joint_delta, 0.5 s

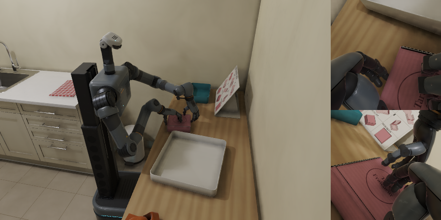R joints 22 23 -68 122 -12 -80 58, 420 84 912, 18 8 -98, 90 38 20, 81, tips 17 -3 123, 28 94 125, 6 94 125, -17 94 121. L joints 36 44 -41 111 51 -89 23, 529 135 918, -30 20 -93, -79 50 36, 56, tips 17 -12 124, 27 -85 125, 6 -82 125, -16 -82 121. Torso joints 683. Base. Camera 549 -1271 1851, -11 84 -53, 99 12 -3

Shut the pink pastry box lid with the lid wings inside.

R501502501496498507500486t499513502i500500500m500500499r500500500 L523487497461514501479494t500500500i499511499r500500500 B500500500
